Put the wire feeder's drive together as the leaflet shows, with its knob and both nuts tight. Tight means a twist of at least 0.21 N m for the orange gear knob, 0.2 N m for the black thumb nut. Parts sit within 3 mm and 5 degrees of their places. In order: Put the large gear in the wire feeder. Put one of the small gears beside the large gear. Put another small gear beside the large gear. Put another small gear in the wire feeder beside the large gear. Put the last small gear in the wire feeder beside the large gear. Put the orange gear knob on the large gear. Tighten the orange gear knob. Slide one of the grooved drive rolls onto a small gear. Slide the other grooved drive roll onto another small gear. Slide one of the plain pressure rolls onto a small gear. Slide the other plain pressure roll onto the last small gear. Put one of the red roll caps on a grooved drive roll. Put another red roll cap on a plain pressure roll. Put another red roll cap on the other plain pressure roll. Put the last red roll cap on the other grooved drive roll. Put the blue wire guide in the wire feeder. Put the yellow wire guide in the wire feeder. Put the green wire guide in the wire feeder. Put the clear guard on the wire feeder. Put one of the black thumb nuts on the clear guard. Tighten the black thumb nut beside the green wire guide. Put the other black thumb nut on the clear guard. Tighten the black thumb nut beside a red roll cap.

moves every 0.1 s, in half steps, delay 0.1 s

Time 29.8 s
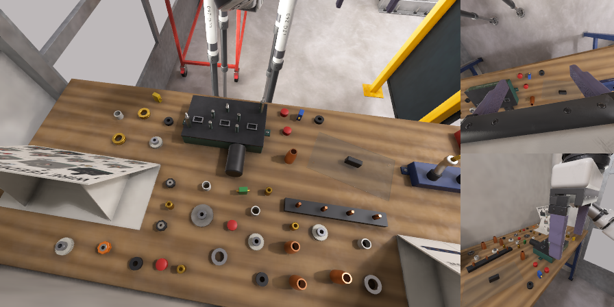C563 R581581391499600500599501485110e499551365

hold
R488504486
R467512467
R446520446
R434524432
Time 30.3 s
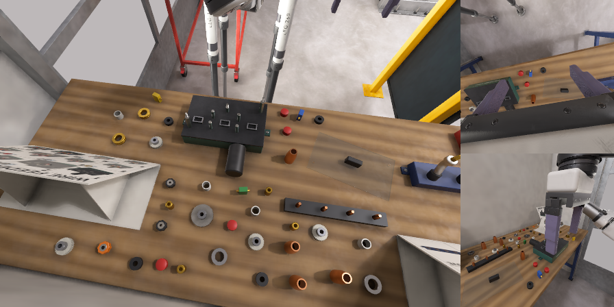C563 R574583384500600500599500485110e492556364

R428524426e414528512
R426524426e409516527
R426524426e413506537
R428526424e421510536
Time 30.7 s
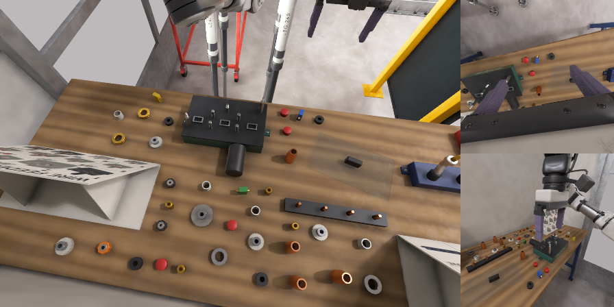C563 R560588370500600500599500485110e478560366

R428526424e427504540
R426526424e435506540
R426526424498502500500e445520530
R426526424e453512531
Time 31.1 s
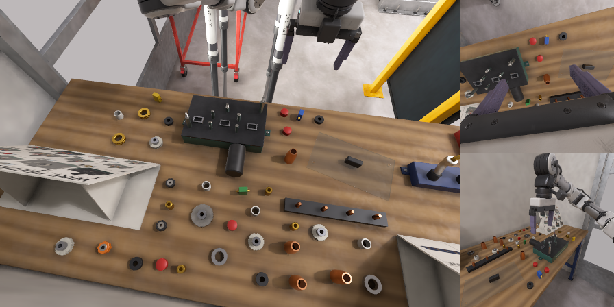C563 R544593354500600500599500485110e462562375

R426526424e459502533
R426524424e467510525
R428524424
R428526424e478508517
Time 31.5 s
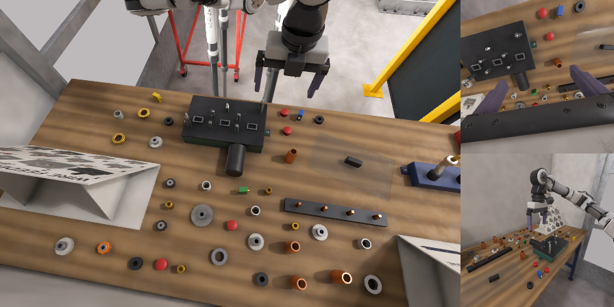C563 R526600336500600500599500484110e451566382

R426526424e483494521
R426524426e488504510
R428524426e492518500
R430524426
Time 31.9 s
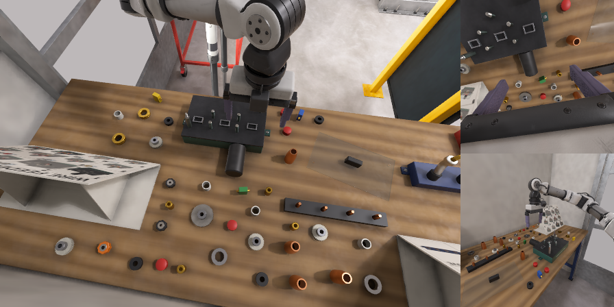C563 R511605322500600501599500484110e449567384

R438522434498500500500
R450518447
R469512467
R490504484
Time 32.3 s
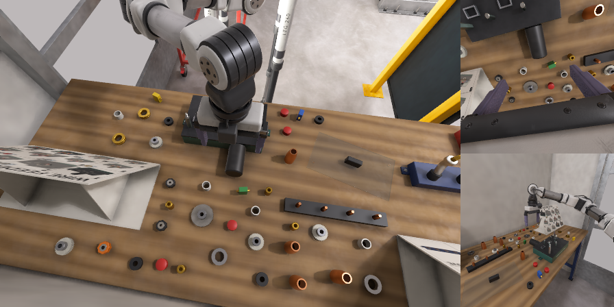C563 R498610308500600500599500485110e449571382

R500500496
hold
hold
R494510490
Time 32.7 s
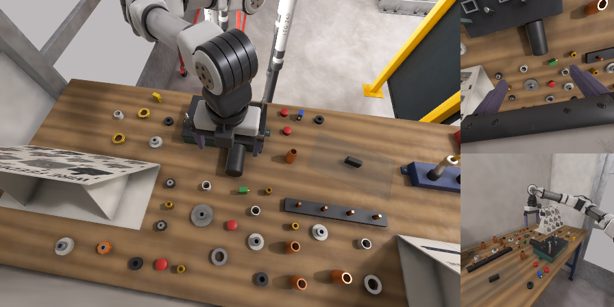C563 R498610308500600500599500484110e449571382

R483526474500500500460
R473542457500498500460
R466552445500496500460
R462558441
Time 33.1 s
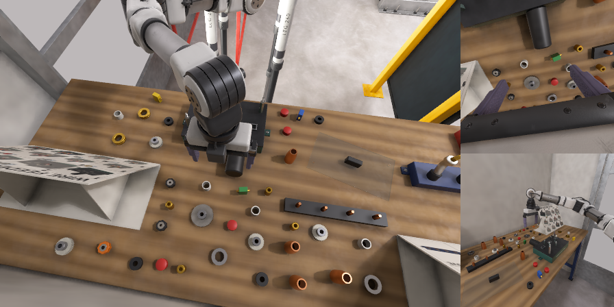C563 R493616301500600500599500485109e450574380

R460560439498498500460
R462558439498496500460
R462556441498496500471
R466550447
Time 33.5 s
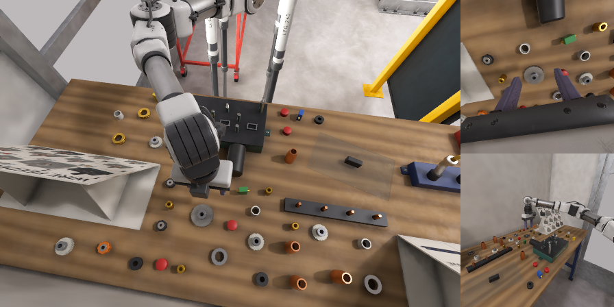C563 R484630287500600500599500488044e456583373

R473540457
R483526472500498500500
hold
hold
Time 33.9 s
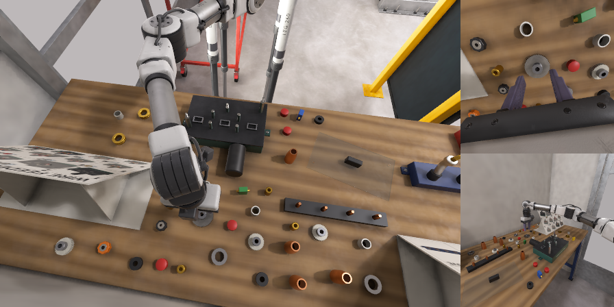C563 R480637281501600501599500489044e460586369

R500498500
hold
R500506498
R500526496498504500500
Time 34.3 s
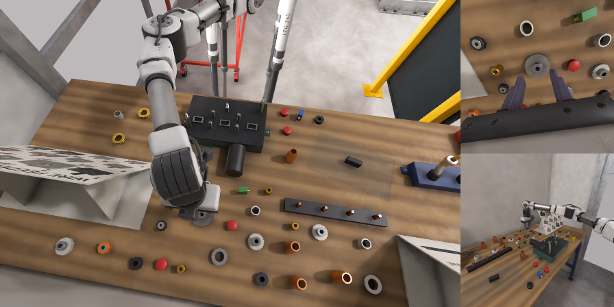C563 R480637281500600500599500489044e460586369

R500546494498506500500
R500552494500506500500
R500548496500504500500
R500538500
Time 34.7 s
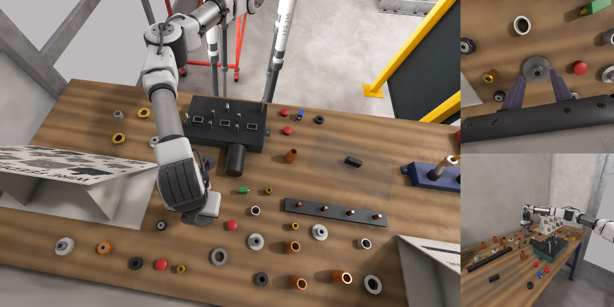C563 R480647280500600500599500486044e460591368

R500528500
R500514500
hold
hold
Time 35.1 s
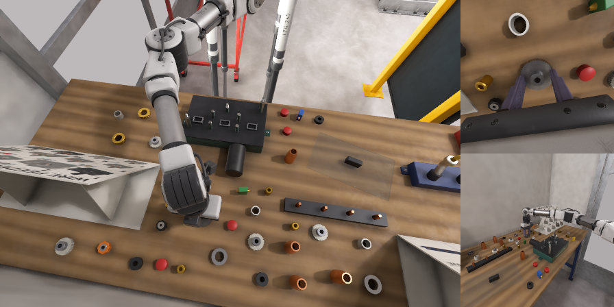C563 R480651280500600500599500486044e459593369

R500500500500500500469
hold
hold
hold
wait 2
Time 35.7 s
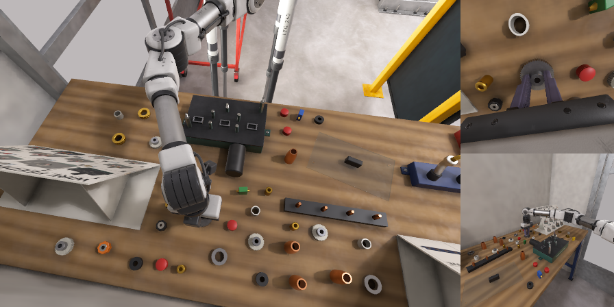C563 R480651280500600500599500486024e459593369

hold
hold
R500470500
R500438506
R505418528
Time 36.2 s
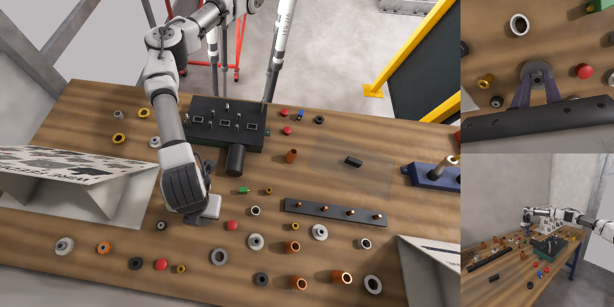C563 R480647280500600500599500486023e459592369

R509418552
R514436576
R519456593
R521474605502500500500
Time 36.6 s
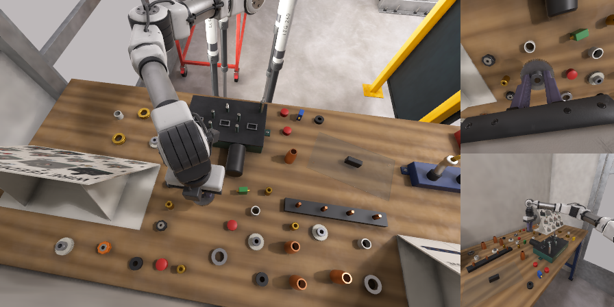C563 R483631295500600499599500485023e448582379

R521482607
R521486607
R519488607
R521488609
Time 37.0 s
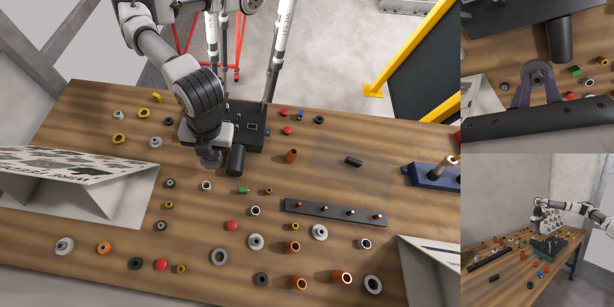C563 R487628318500600499599500485023e437580394

R521488607
R521488607502500500500
R521490607
R521490603
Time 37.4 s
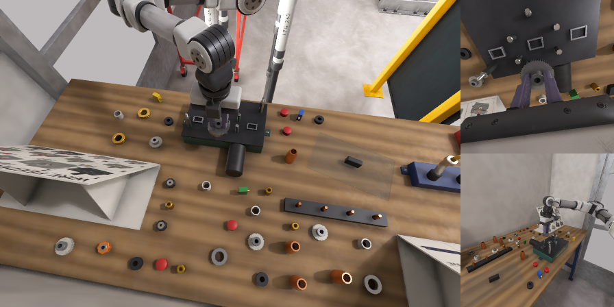C563 R492626341500600499599500485023e430578407

R519494595
R514504574
R509514550
R505512524
